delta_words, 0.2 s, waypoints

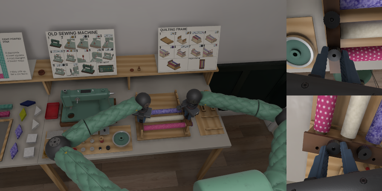R 335 1247 823, 1 100 1, -54 0 84, 23. L 36 1247 786, -2 100 0, 98 2 -18, 23. Base. Camera 1391, 3 78 62, 100 -4 0

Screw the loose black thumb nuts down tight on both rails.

R left 4 away 1 tipaway 1 cw 28 tipleft 1 close 8 L right 1 near 2 tipnear 1 cw 28 close 8 B500500500
